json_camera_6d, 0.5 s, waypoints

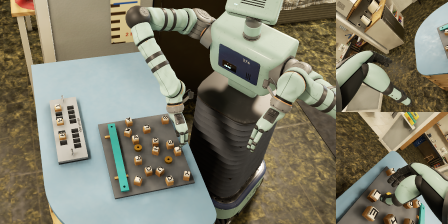R 46 101 1592, -7 69 72, 31 71 -64, 30, tips 12 18 105, 18 60 106, 3 61 105. L 278 81 1301, -8 69 72, 63 -53 57, 81, tips 13 10 103, 18 -89 104, 3 -90 105. Base. Camera 1308, 8 -69 -72
{"right": {"position": [0.046, 0.101, 1.592], "rotation": [0.948, -0.178, 0.266, 0.311, 0.706, -0.636], "gripper": 0.030, "thumb": [0.012, 0.018, 0.105], "index": [0.018, 0.060, 0.106], "middle": [0.003, 0.061, 0.105]}, "left": {"position": [0.278, 0.081, 1.301], "rotation": [-0.774, -0.497, 0.392, 0.628, -0.530, 0.570], "gripper": 0.081, "thumb": [0.013, 0.010, 0.103], "index": [0.018, -0.089, 0.104], "middle": [0.003, -0.090, 0.105]}, "base": [0.000, 0.000, 0.000]}

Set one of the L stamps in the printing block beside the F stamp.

{"right": {"position": [0.041, 0.144, 1.635], "rotation": [0.947, -0.174, 0.270, 0.312, 0.702, -0.640], "gripper": 0.034, "thumb": [0.012, 0.016, 0.105], "index": [0.018, 0.062, 0.105], "middle": [0.003, 0.063, 0.105]}, "left": {"position": [0.278, 0.081, 1.301], "rotation": [-0.774, -0.496, 0.392, 0.628, -0.529, 0.571], "gripper": 0.081, "thumb": [0.013, 0.010, 0.103], "index": [0.018, -0.089, 0.104], "middle": [0.003, -0.090, 0.105]}, "base": [0.000, 0.000, 0.000]}
